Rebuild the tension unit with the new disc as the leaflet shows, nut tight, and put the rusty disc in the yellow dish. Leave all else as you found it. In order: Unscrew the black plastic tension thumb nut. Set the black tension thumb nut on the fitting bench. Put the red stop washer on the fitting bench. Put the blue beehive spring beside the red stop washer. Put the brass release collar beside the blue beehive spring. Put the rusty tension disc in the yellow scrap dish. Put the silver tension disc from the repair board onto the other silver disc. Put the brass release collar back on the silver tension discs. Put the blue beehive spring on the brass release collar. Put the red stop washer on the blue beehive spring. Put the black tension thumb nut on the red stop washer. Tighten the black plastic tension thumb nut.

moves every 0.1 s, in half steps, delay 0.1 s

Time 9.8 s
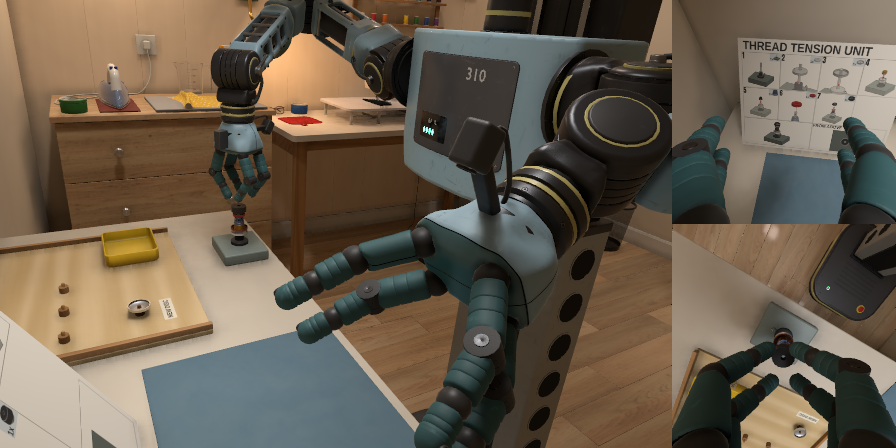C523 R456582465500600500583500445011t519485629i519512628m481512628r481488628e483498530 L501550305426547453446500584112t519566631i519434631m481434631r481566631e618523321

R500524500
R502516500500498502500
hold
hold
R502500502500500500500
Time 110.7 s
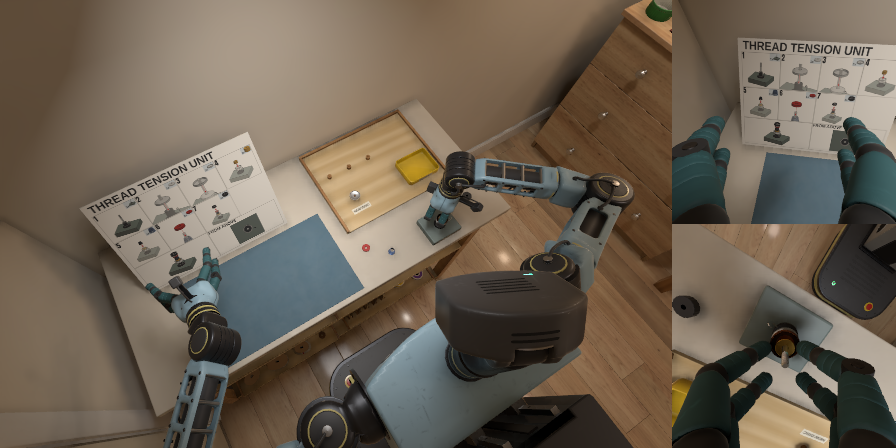C566 R572748375501600500451501413024t519480631i519520631m481520631r481480631e646690354 L420703315447547571580500560112t519566631i519434631m481434631r481566631e446677200

R500504498
R500504500
hold
hold
hold
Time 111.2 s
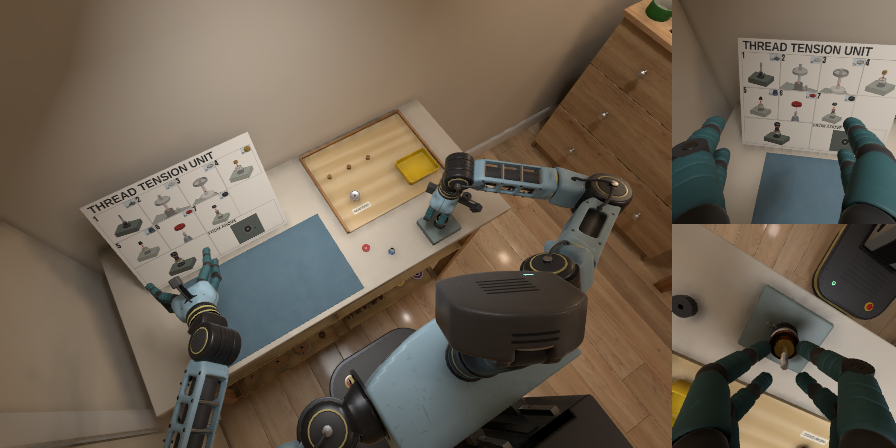C566 R572749375501600500451501413024t519480631i519520631m481520631r481480631e645690354 L420703315447547571580500560112t519566631i519434631m481434631r481566631e446677200

hold
Rt500505500i500496500m500495500r500506500
hold
Rt500501500i500501500r500506500
Rt500502500i500499500m500499500r500502500
Rt500505498i500493498m500494498r500506497
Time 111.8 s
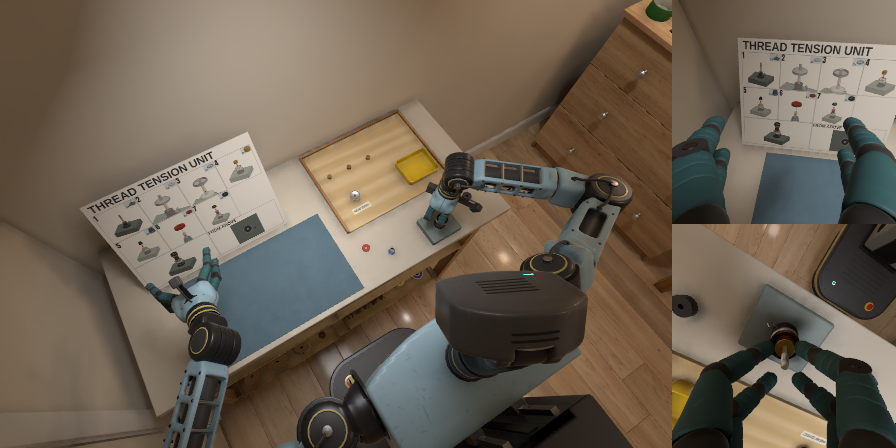C566 R572749375501600500451501413019t519483631i519518631m481516631r481485631e645690354 L420703315447547571580500560112t519566631i519434631m481434631r481566631e446677200

Rt500509497i500487496m500490496r500511495
Ri500488496m500490496
hold
Rr500503499
hold
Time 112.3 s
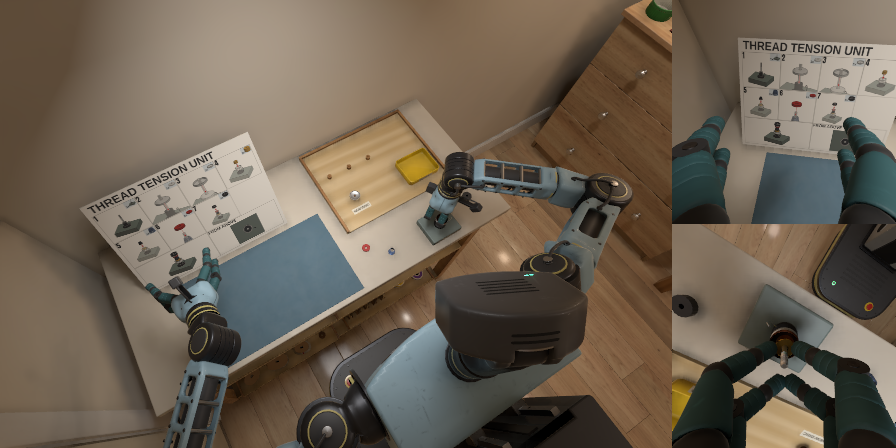C566 R572749375501600500451501413013t519486630i519515630m481507628r481495627e645690354 L420703315447547571580500560112t519566631i519434631m481434631r481566631e446677200

Rt500507498
R502502498
R502500498
R502496498
R502496498i500490497m500497499r500503499
R502500498
R502498500
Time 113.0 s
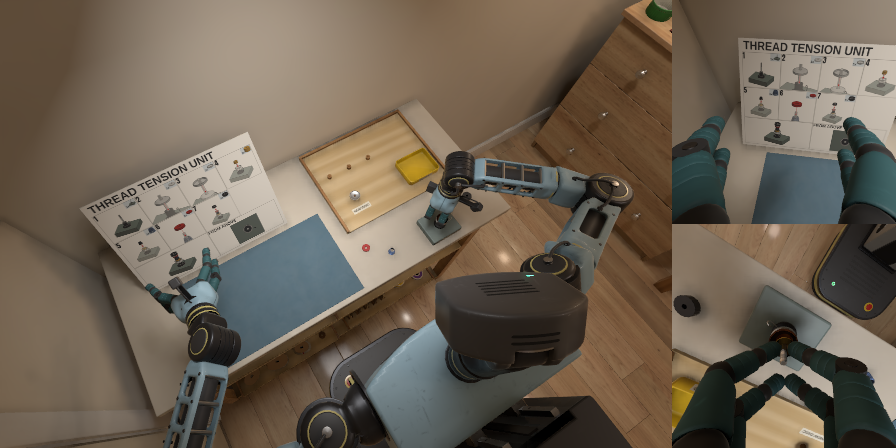C566 R572748375501600500451501413003t519491629i519510628m481507628r481494628e645690354 L420703315447547571580500560112t519566631i519434631m481434631r481566631e446677200

R502498500
hold
Rt500503499
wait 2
Rt500500501i500497499m500499500r500501500
Rt500488505i500512505m500514506r500487506
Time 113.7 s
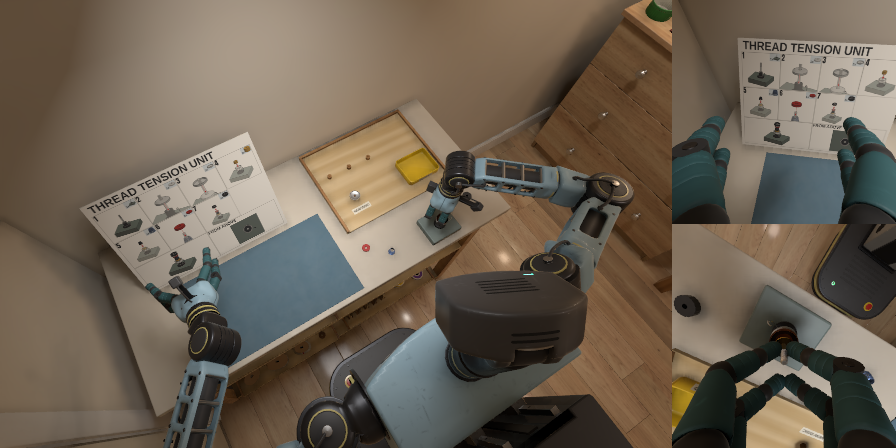C566 R572747375501600500451501413003t519491629i519510629m481507628r481494628e646690354 L420703315447547571580500560112t519566631i519434631m481434631r481566631e446677200

Rt500469507i500530507m500530508r500463508
Rt500457504i500546505m500549504r500453505
Rt500462498i500541499m500544499r500459499
Rt500474495i500530495m500532495r500470495
Rt500485496i500517496r500482496
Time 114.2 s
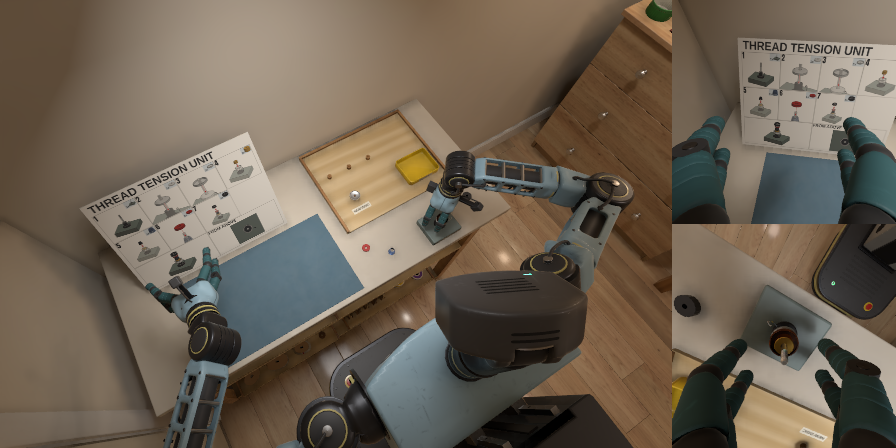C566 R572748375501600500451501413083t519449635i519549636m481549635r481452636e646690354 L420703315447547571580500560112t519566631i519434631m481434631r481566631e446677200

Ri500509497r500490497
hold
Rt500511499i500490499m500489499r500510499
Rt500512500i500488500m500488500
Rt500511500i500488500m500489500r500511500
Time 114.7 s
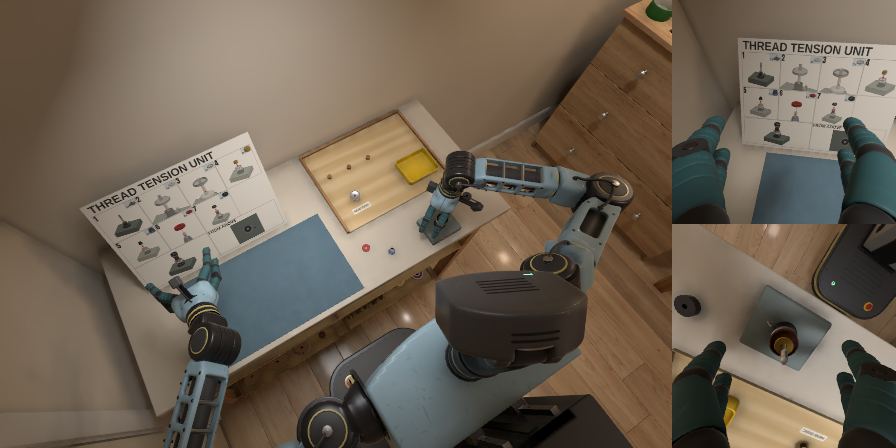C566 R572747375501600500451501413109t519438632i519563631m481563631r481437632e646690354 L420703315447547571580500560112t519566631i519434631m481434631r481566631e446677200

Rt500511500i500489500m500489500r500511500
Rt500511497i500489498m500489498r500511499
Rt500511492i500489493m500489494r500511495
Rt500515484i500487486m500487486r500512488
Rt500515484i500484483m500484483r500516482
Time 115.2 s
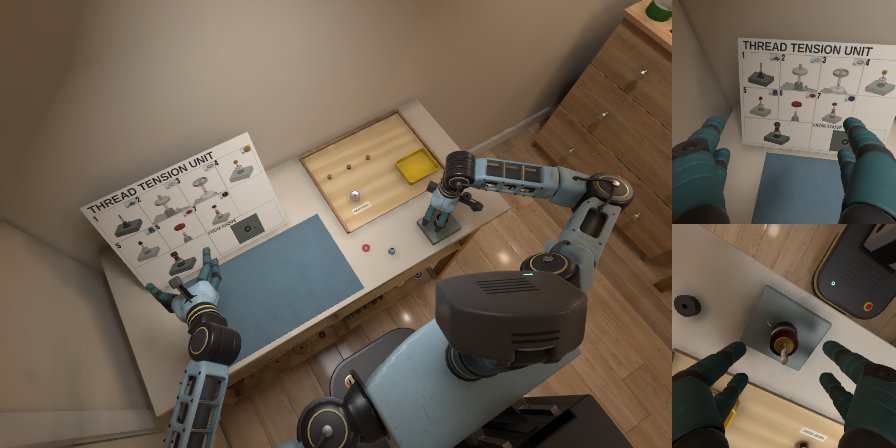C566 R572747375501600500451501413070t519458628i519544629m481544629r481455630e646690354 L420703315447547571580500560112t519566631i519434631m481434631r481566631e446677200

Rt499511488i500487486m500487486r500514485
Rt500508493i500490490m500490490r500510489
Rt500502497i500493494m500493494r500508493
Rt500502498i500498497m500498497r500502497
Rt500502499i500498498m500498498r500502498
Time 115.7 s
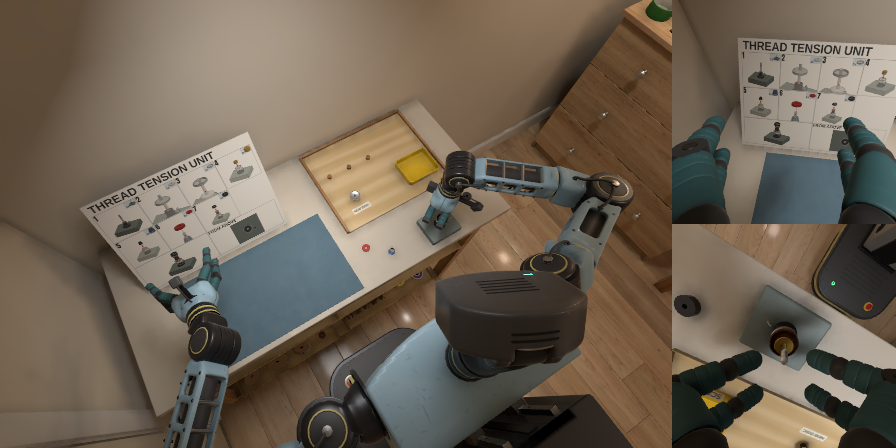C566 R572747375501600500451501413034t519475610i519525611m481526611r481474611e646690354 L420703315447547571580500560112t519566631i519434631m481434631r481566631e446677200

Rt500501499
Rt500503498i500495498m500495498r500505498
Rt500501499i500499499m500499499r500501499
Ri500500501m500499500
Rt500499501i500501501m500501501
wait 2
R500508498t500505500i500496500m500496500r500505500
R500518498
R500524498t500502500i500498500m500498500r500502501
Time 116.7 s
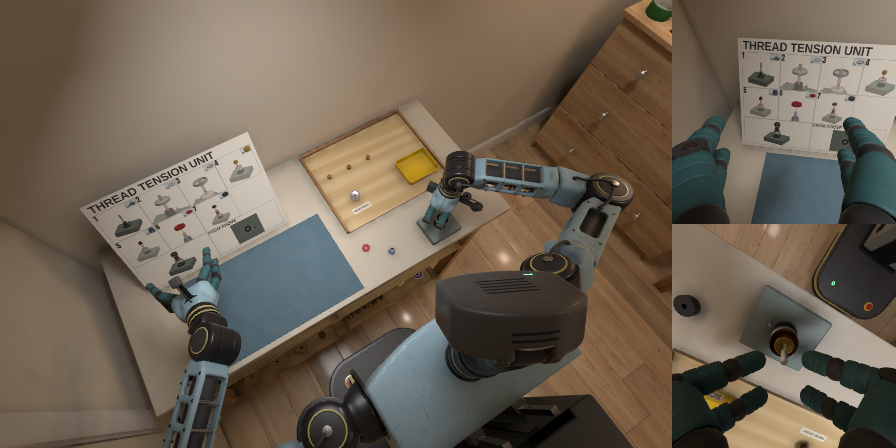C566 R572748375501600500451501413026t519479609i519521609m481521609r481479609e646690354 L420703315447547571580500560112t519566631i519434631m481434631r481566631e446677200

R502524498t500502499i500497498m500496498r500502499
R502518498t500501500i500499500m500499500r500500501
R500514498t500502499i500497499m500497499r500503499
Rt500500501i500500501m500500501r500501501
hold
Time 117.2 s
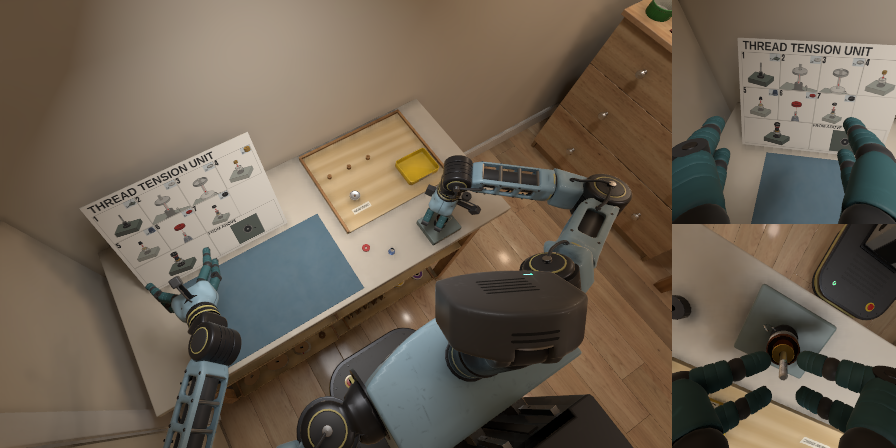C566 R572752375501600500451501413019t519482608i519518608m481518608r481482609e645691354 L420703315447547571580500560112t519566631i519434631m481434631r481566631e446677200

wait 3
R502500500
R502502500
R502504500
R502504500
R502504500
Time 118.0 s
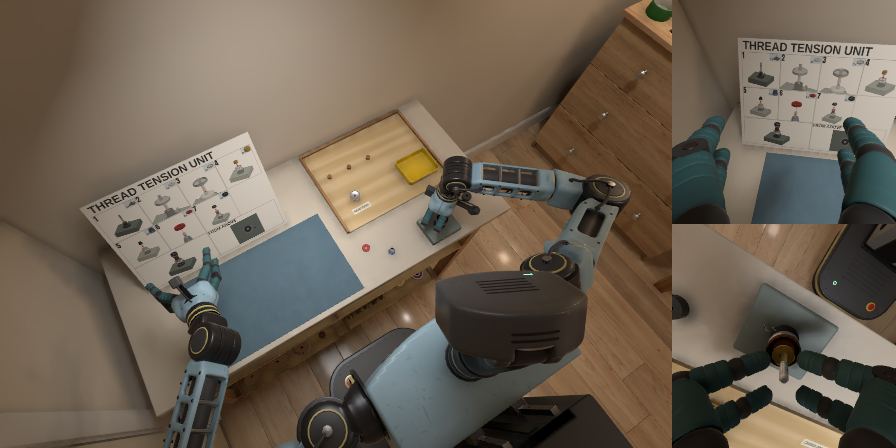C566 R572753375501600500451501413020t519482610i519518609m481518609r481482610e645691354 L420703315447547571580500560112t519566631i519434631m481434631r481566631e446677200

R502504500
hold
hold
R500502498
R500502498
R500504498
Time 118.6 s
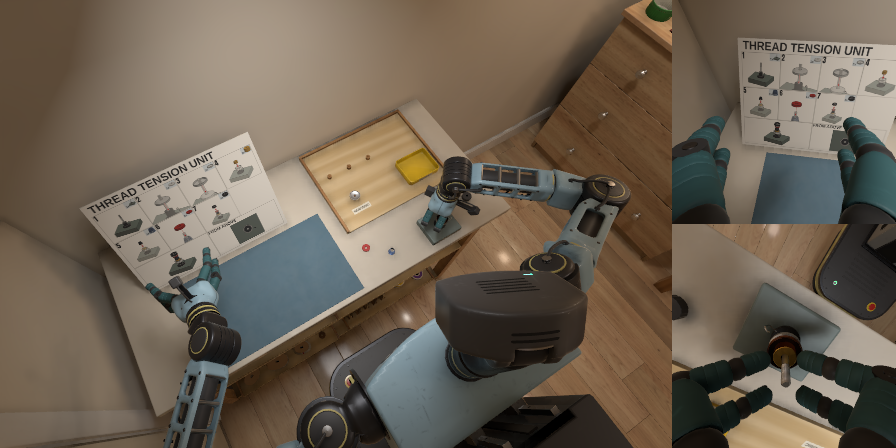C566 R572754375501600500451501413020t519482610i519518609m481518609r481482610e645692354 L420703315447547571580500560112t519566631i519434631m481434631r481566631e446677200

R502504498
R502504498
R502500500
hold
Rt500500499
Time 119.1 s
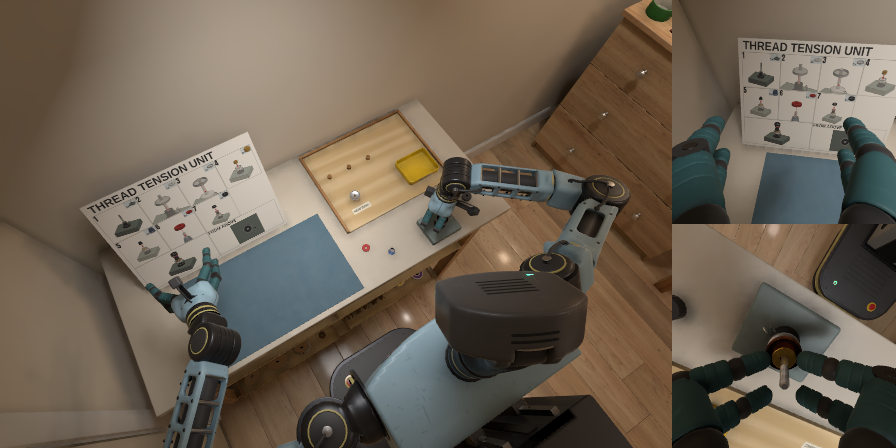C566 R572754375501600500451501413020t519482610i519518608m481518609r481482610e645692354 L420703315447547571580500560112t519566631i519434631m481434631r481566631e446677200

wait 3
Rt500501501m500499500r500502500
R502500496t500505501i500496501m500495500r500505500
Rr500505500
Rt500500499i500495501m500495500r500505500
Rt500499499i500501500m500495500r500505500
Rm500495500r500505500
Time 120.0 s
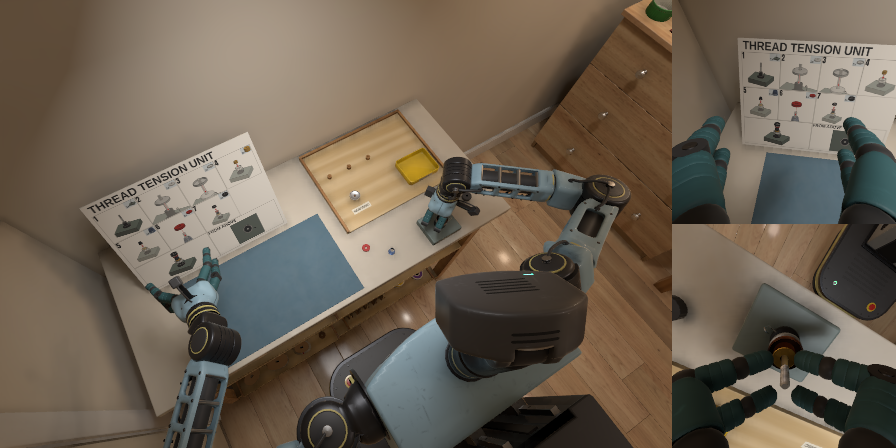C566 R572754375501600500452501413016t519484610i519515609m481514609r481486609e645692354 L420703315447547571580500560112t519566631i519434631m481434631r481566631e446677200

Rm500495500r500505500
Rm500495500r500505500
Rm500495500r500505500
Rt500502499i500497499m500499498r500502498
Rt500504498i500495498m500497497r500503496
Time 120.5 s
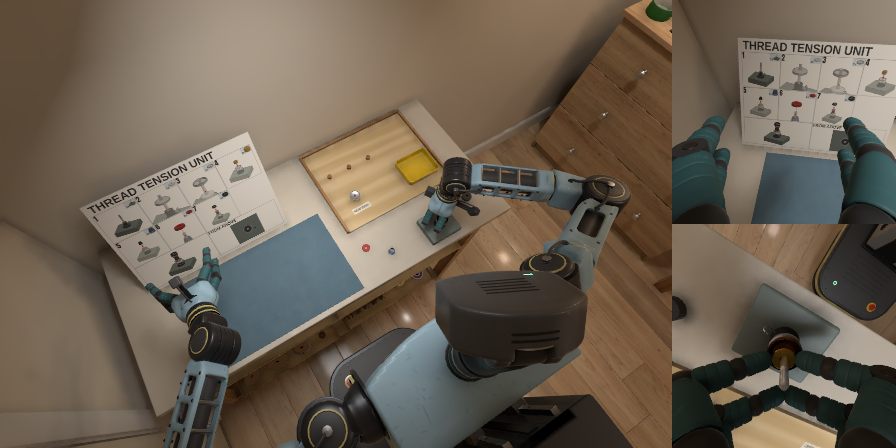C566 R572754375501600500451501413018t519483609i519517609m481507610r481493610e645692354 L420703315447547571580500560112t519566631i519434631m481434631r481566631e446677200

hold
R500502498
hold
hold
hold
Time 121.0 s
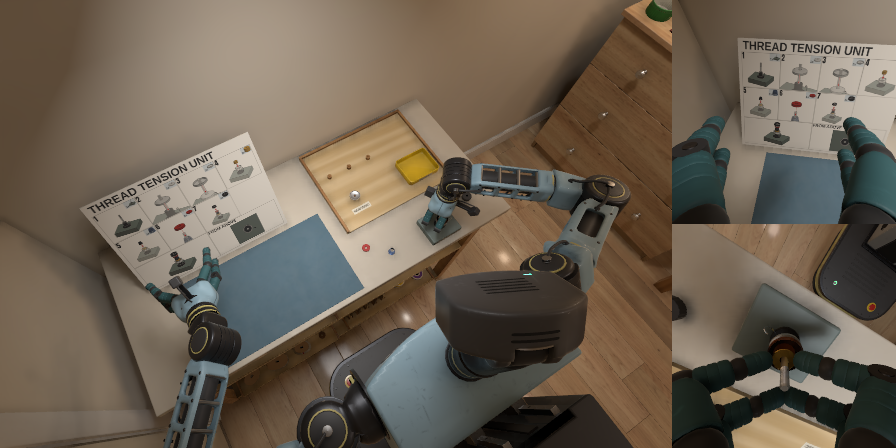C566 R572754375501600500451501413015t519484609i519515608m481506608r481494608e645692354 L420703315447547571580500560112t519566631i519434631m481434631r481566631e446677200

Ri500498500
Rt500501500m500498499r500502500
Rt500501500i500498500
Rr500502500
Rm500498499
Rt500502500r500502499
Rm500497499
Ri500498499
Ri500497499r500503499
Rm500497498
R502498498
R502496498
R502494500
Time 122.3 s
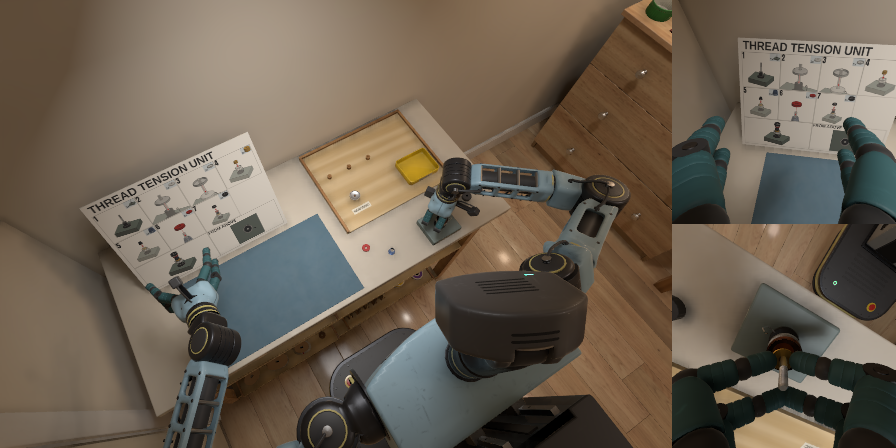C566 R572754375501600500452501413009t519487608i519512608m481505608r481496608e645692354 L420703315447547571580500560112t519566631i519434631m481434631r481566631e446677200

R500490500
R500486498
R500486498t500502499
R502488498
hold
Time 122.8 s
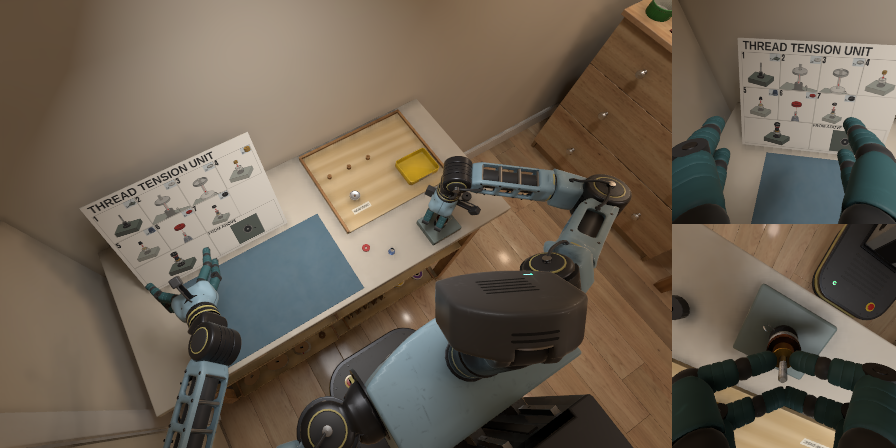C566 R572752375500600500451501413009t519487608i519512608m481505608r481496608e645691354 L420703315447547571580500560112t519566631i519434631m481434631r481566631e446677200

Ri500496498
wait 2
R500498500
R500496500
R500492500
R500490498
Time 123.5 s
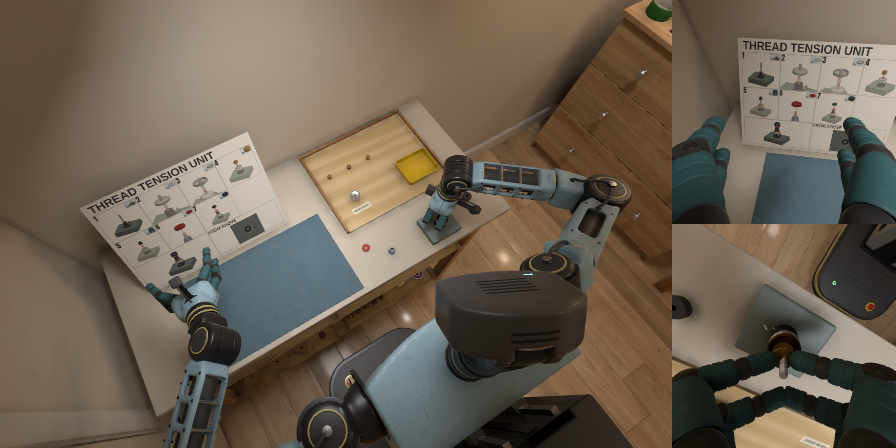C566 R572751375500600500451501413009t519487609i519512609m481505608r481496608e645691354 L420703315447547571580500560112t519566631i519434631m481434631r481566631e446677200

R500486498
R502484498
R502484498
R502484498
R500484498
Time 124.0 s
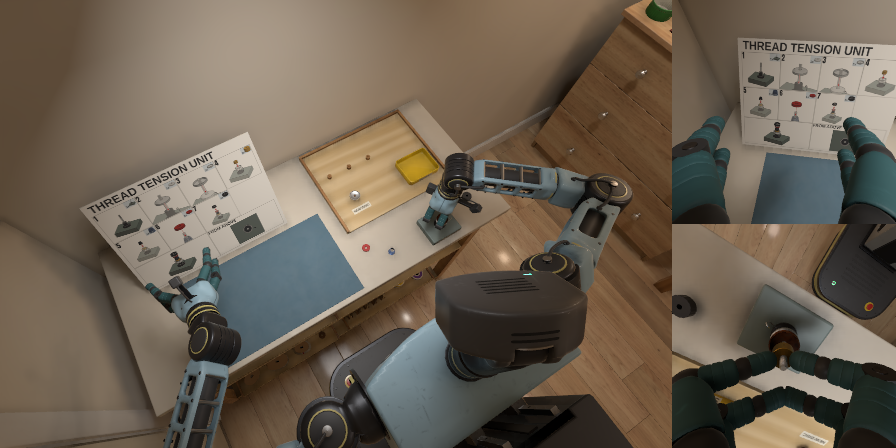C566 R572749375501600500451501413009t519487609i519512609m481505608r481496608e646691354 L420703315447547571580500560112t519566631i519434631m481434631r481566631e446677200

R500482498
R500482500
R502482500
R502484500
R502484498
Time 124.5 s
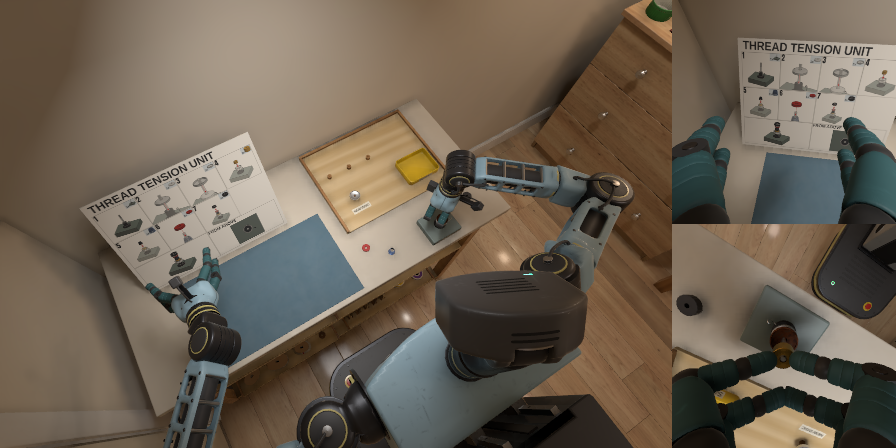C566 R572746375500600501451501413009t519487609i519512609m481505608r481496608e646690354 L420703315447547571580500560112t519566631i519434631m481434631r481566631e446677200

R502484498
R502484498
R500486500
R500488500
hold
